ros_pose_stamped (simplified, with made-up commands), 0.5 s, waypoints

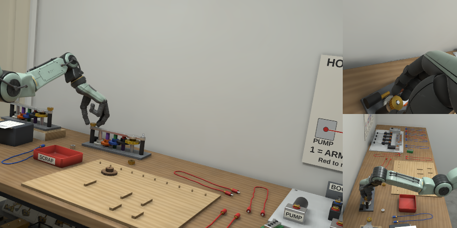R 826 24 103, 0 0 -100, 61 -80 0, 26, tips 18 33 148, 32 77 149, 8 79 150, -14 51 69. Base. Camera -389 -1023 439, 86 48 -17, 50 -86 12
pose: {position: {x: 0.8262, y: 0.0240, z: 0.1033}, orientation: {x: 0.948, y: 0.319, z: -0.002, w: 0.001}}
gripper: {position: 0.0261}
thumb: {thumb_x: 0.0176, thumb_y: 0.0331, thumb_z: 0.1478}
index: {index_x: 0.0315, index_y: 0.0773, index_z: 0.1493}
middle: {middle_x: 0.0076, middle_y: 0.0793, middle_z: 0.1503}
ring: {ring_x: -0.0135, ring_y: 0.0509, ring_z: 0.0689}
base: {forward: 0.0000, left: 0.0000, turn_left: 0.000}

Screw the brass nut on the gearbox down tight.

pose: {position: {x: 0.8261, y: 0.0232, z: 0.1028}, orientation: {x: 0.801, y: 0.599, z: 0.002, w: 0.000}}
gripper: {position: 0.0301}
thumb: {thumb_x: 0.0196, thumb_y: 0.0311, thumb_z: 0.1488}
index: {index_x: 0.0305, index_y: 0.0803, index_z: 0.1503}
middle: {middle_x: 0.0076, middle_y: 0.0812, middle_z: 0.1503}
ring: {ring_x: -0.0135, ring_y: 0.0481, ring_z: 0.0798}
base: {forward: 0.0001, left: 0.0000, turn_left: 0.000}
